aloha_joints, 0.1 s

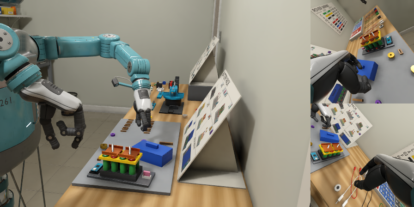R joints 110 76 -88 133 75 -71 47, 440 -265 198, 0 0 -100, 97 24 0, 12, tips 15 28 125, 15 66 125, 6 44 74. L joints 101 41 -103 98 96 -42 -8, 527 105 88, -1 -1 -100, -48 88 0, 14, tips 17 -25 106, 18 -66 107, 6 -43 73. Torso joints 281. Camera 700 -760 442, -14 95 -28, 99 15 2
[1.771, 0.714, -1.797, 1.707, 1.682, -0.737, -0.133, 0.15, 0.017, -0.025, 0.106, 0.018, -0.066, 0.107, 0.006, -0.043, 0.073, 1.919, 1.319, -1.541, 2.323, 1.301, -1.235, 0.823, 0.13, 0.015, 0.028, 0.125, 0.015, 0.066, 0.125, 0.006, 0.044, 0.074, 0.281]

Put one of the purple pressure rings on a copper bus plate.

[1.765, 0.784, -1.831, 1.757, 1.586, -0.706, -0.018, 0.16, 0.017, -0.025, 0.106, 0.017, -0.068, 0.107, 0.006, -0.043, 0.075, 1.919, 1.319, -1.541, 2.323, 1.301, -1.236, 0.823, 0.13, 0.016, 0.028, 0.125, 0.015, 0.066, 0.125, 0.006, 0.044, 0.075, 0.281]
